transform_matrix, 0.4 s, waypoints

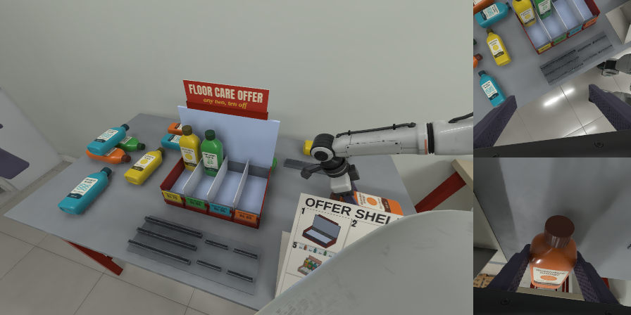R 240 -558 63, -47 -43 -77, 68 -74 0, 70. L 469 139 438, 10 -24 -97, -92 -38 0, 128. Base. Head -30 43. Camera 142 -42 592, 63 -37 -68, -50 -87 0
right matrix: 0.570 0.676 -0.467 0.240 0.519 -0.737 -0.433 -0.558 -0.637 0.004 -0.771 0.063; gripper: 0.070
left matrix: 0.371 -0.923 0.100 0.469 -0.892 -0.385 -0.239 0.139 0.259 0.000 -0.966 0.438; gripper: 0.128
base: 0.000 0.000 0.000
head: -0.524 0.752

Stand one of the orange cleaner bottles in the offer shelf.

right matrix: 0.857 0.389 -0.338 0.300 0.359 -0.921 -0.149 -0.507 -0.369 0.006 -0.929 0.144; gripper: 0.060
left matrix: 0.371 -0.923 0.100 0.469 -0.892 -0.385 -0.239 0.140 0.259 -0.001 -0.966 0.438
head: -0.525 0.752
